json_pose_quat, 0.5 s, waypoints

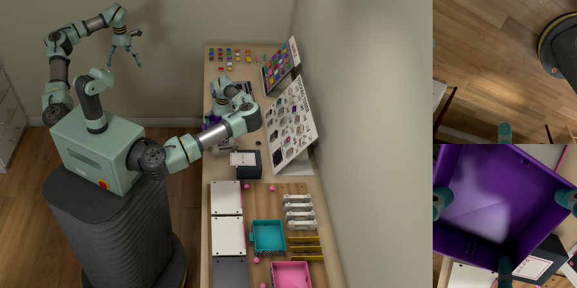R 533 -216 151, -1 -1 -100, 36 -93 0, 110, tips 0 -64 146, 54 32 148, -54 31 148. L 561 329 308, 0 0 -100, 0 -100 0, 142, tips 0 82 147, 71 -41 147, -71 -41 147. Base. Camera -588 -769 1391, 60 31 -74, 48 -88 2
{"right": {"position": [0.533, -0.216, 0.151], "rotation": [0.002, 0.983, 0.182, -0.004], "gripper": 0.110, "thumb": [0.000, -0.064, 0.146], "index": [0.054, 0.032, 0.148], "middle": [-0.054, 0.031, 0.148]}, "left": {"position": [0.561, 0.329, 0.308], "rotation": [0.000, 1.000, 0.000, -0.001], "gripper": 0.142, "thumb": [0.000, 0.082, 0.147], "index": [0.071, -0.041, 0.147], "middle": [-0.071, -0.041, 0.147]}, "base": [0.000, 0.000, 0.000]}

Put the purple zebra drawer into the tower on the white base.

{"right": {"position": [0.554, -0.191, 0.122], "rotation": [-0.001, 0.951, 0.310, -0.001], "gripper": 0.142, "thumb": [0.000, -0.093, 0.137], "index": [0.096, 0.053, 0.127], "middle": [-0.095, 0.053, 0.127]}}
